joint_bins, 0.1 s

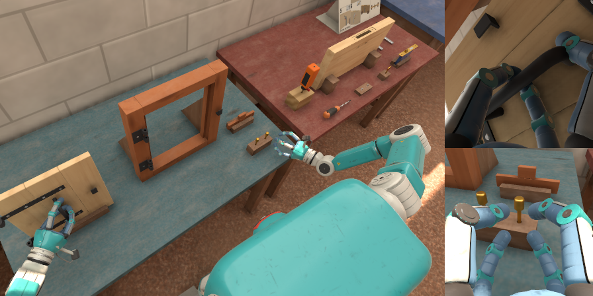R joints 30 75 -85 103 -81 -50 -73, 455 -373 88, 93 33 -15, 14 -70 -70, 29, tips 0 -21 123, 21 0 123, 0 21 123, -21 0 123. L joints 57 74 -107 73 60 63 27, 533 420 175, 71 -70 -1, -1 1 -100, 92, tips 0 52 122, 5 0 122, 0 -54 122, -2 0 123. Torso joints 439. Camera 43 304 1078, 41 -38 -83, -54 -83 11

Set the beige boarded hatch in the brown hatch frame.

128 128 128 128 128 128 128 59 128 128 128 128 128 128 128 128 128 128 128 128 132 134 129 137 126 124 129 156 128 128 128 128 128 128 128 128 128 128 128 128 128
